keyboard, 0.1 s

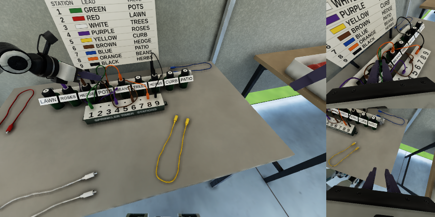R 368 223 278, -15 94 31, 90 0 43, 32. L -288 349 471, 34 69 64, 88 0 -47, 11. Base. Head 0 50. Camera 491, 0 76 64, 100 0 0

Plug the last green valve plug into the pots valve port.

L> d1 w3 x11
